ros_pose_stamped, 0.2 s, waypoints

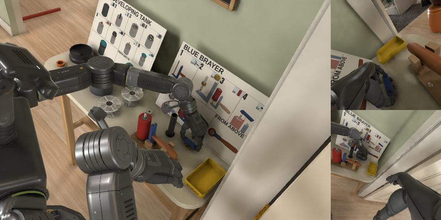R 328 -252 309, 0 0 -100, 100 0 0, 96, tips 15 -12 123, 21 106 124, 4 106 125, -13 107 122, -28 104 102. L 641 -23 22, 0 0 -100, -31 95 0, 42, tips 15 -9 124, 15 -88 126, 6 -44 75, -10 -40 66, -21 -39 59. Base. Camera 141 -525 887, 40 57 -72, 89 -44 15
right_pose: {position: {x: 0.3276, y: -0.2525, z: 0.3086}, orientation: {x: -0.707, y: -0.707, z: -0.002, w: 0.000}}
right_gripper: {position: 0.0960}
right_thumb: {thumb_x: 0.0150, thumb_y: -0.0120, thumb_z: 0.1231}
right_index: {index_x: 0.0211, index_y: 0.1057, index_z: 0.1242}
right_middle: {middle_x: 0.0040, middle_y: 0.1062, middle_z: 0.1253}
right_ring: {ring_x: -0.0125, ring_y: 0.1067, ring_z: 0.1216}
right_little: {little_x: -0.0282, little_y: 0.1044, little_z: 0.1022}
left_pose: {position: {x: 0.6409, y: -0.0230, z: 0.0225}, orientation: {x: -0.159, y: 0.987, z: 0.001, w: 0.001}}
left_gripper: {position: 0.0419}
left_thumb: {thumb_x: 0.0150, thumb_y: -0.0089, thumb_z: 0.1244}
left_index: {index_x: 0.0152, index_y: -0.0880, index_z: 0.1257}
left_middle: {middle_x: 0.0060, middle_y: -0.0436, middle_z: 0.0745}
left_ring: {ring_x: -0.0098, ring_y: -0.0402, ring_z: 0.0661}
left_little: {little_x: -0.0209, little_y: -0.0388, little_z: 0.0594}
base: {forward: 0.0000, left: 0.0000, turn_left: 0.000}

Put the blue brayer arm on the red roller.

right_pose: {position: {x: 0.3276, y: -0.2520, z: 0.3087}, orientation: {x: -0.707, y: -0.707, z: 0.001, w: 0.000}}
right_thumb: {thumb_x: 0.0149, thumb_y: -0.0119, thumb_z: 0.1231}
right_index: {index_x: 0.0211, index_y: 0.1056, index_z: 0.1242}
right_middle: {middle_x: 0.0039, middle_y: 0.1062, middle_z: 0.1253}
right_ring: {ring_x: -0.0126, ring_y: 0.1067, ring_z: 0.1216}
left_pose: {position: {x: 0.6389, y: -0.0233, z: 0.0292}, orientation: {x: -0.159, y: 0.987, z: -0.001, w: 0.001}}
left_gripper: {position: 0.0246}
left_thumb: {thumb_x: 0.0170, thumb_y: -0.0379, thumb_z: 0.1194}
left_index: {index_x: 0.0172, index_y: -0.0580, index_z: 0.1217}
left_middle: {middle_x: 0.0060, middle_y: -0.0435, middle_z: 0.0728}
left_ring: {ring_x: -0.0098, ring_y: -0.0402, ring_z: 0.0634}
left_little: {little_x: -0.0209, little_y: -0.0388, little_z: 0.0565}
base: {forward: -0.0002, left: 0.0007, turn_left: 0.001}
